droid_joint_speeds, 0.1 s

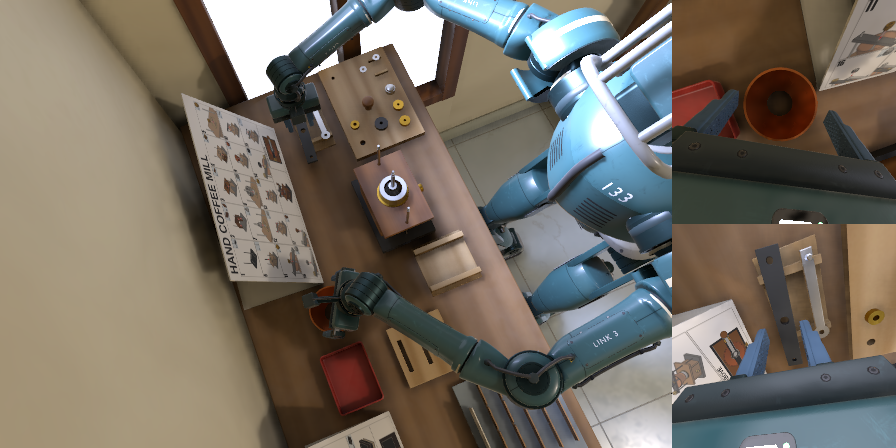R joints 93 57 -111 69 -81 73 -75, 521 -446 66, 0 0 -100, -100 9 0, 40. L joints 84 11 -95 66 -104 62 -151, 608 -3 82, 33 -18 -93, -50 -87 0, 109. Torso joints 379. Base. Camera 576 215 1241, -3 -31 -95, -93 37 -9

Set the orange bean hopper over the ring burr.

[0.00, 0.00, 0.00, 0.00, 0.00, 0.00, 0.00, 0.64, -0.05, 0.03, 0.03, -0.05, 0.08, -0.03, -0.10, 0.01, 0.000, 0.000, 0.000, 0.00]
